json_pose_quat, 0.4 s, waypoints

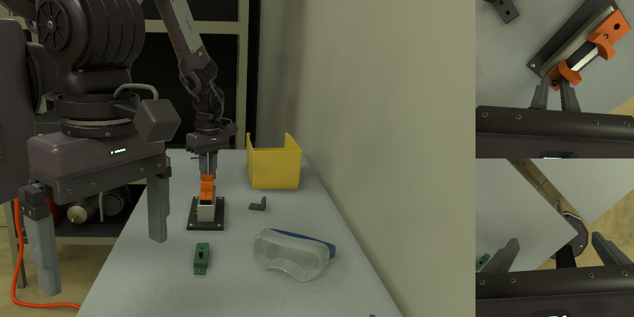R 441 48 254, 0 0 -100, 0 -100 0, 110. L 55 612 89, 0 0 -100, -18 -98 0, 17. Base. Camera 751 -150 460, -59 75 -30, 78 62 2
{"right": {"position": [0.441, 0.048, 0.254], "rotation": [0.001, 1.000, 0.000, -0.001], "gripper": 0.110}, "left": {"position": [0.055, 0.612, 0.089], "rotation": [0.001, -0.996, 0.090, -0.001], "gripper": 0.017}, "base": [0.000, 0.000, 0.000]}

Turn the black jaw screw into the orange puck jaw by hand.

{"right": {"rotation": [0.001, 1.000, 0.000, 0.000]}, "left": {"rotation": [0.000, -0.988, -0.154, 0.000]}}
